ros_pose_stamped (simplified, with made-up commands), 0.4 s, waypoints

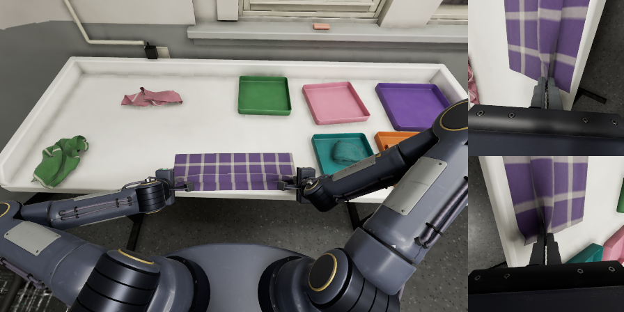R 419 -228 31, 61 1 -79, 79 1 61, 2. L 414 220 30, 61 1 -79, -79 -1 -61, 3. Base. Head 0 56. Camera 44 0 746, 56 0 -83, 0 -100 0
right_pose: {position: {x: 0.4193, y: -0.2283, z: 0.0305}, orientation: {x: 0.666, y: 0.672, z: 0.231, w: 0.228}}
right_gripper: {position: 0.0024}
left_pose: {position: {x: 0.4138, y: 0.2200, z: 0.0299}, orientation: {x: -0.673, y: 0.664, z: -0.229, w: 0.231}}
left_gripper: {position: 0.0025}
base: {forward: 0.0000, left: 0.0000, turn_left: 0.000}
head: {pan: 0.001, tilt: 0.979}

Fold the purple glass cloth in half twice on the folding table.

right_pose: {position: {x: 0.4188, y: -0.2285, z: 0.0246}, orientation: {x: 0.665, y: 0.672, z: 0.231, w: 0.229}}
right_gripper: {position: 0.0014}
left_pose: {position: {x: 0.4130, y: 0.2200, z: 0.0237}, orientation: {x: -0.673, y: 0.664, z: -0.229, w: 0.230}}
left_gripper: {position: 0.0008}
head: {pan: 0.000, tilt: 0.979}
